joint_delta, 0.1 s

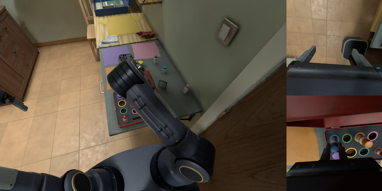R joints -42 72 -54 71 37 61 83, 573 -67 877, 0 0 -100, -100 0 0, 21. L joints 20 14 -6 82 -17 75 -23, 419 460 1073, 0 0 -100, 0 -100 0, 110. Torso joints 530. Base. Head -15 55. Camera 43 -17 1533, 55 -15 -82, -26 -97 0

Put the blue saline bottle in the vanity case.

R504505503499502494499479
